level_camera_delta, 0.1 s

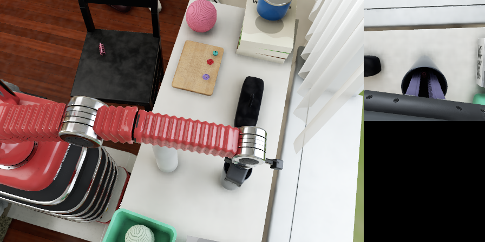R 155 1012 242, 1 100 0, -43 1 -90, 18. Camera 1113, -1 92 38, 100 1 0

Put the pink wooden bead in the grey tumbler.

R501525500500500500515
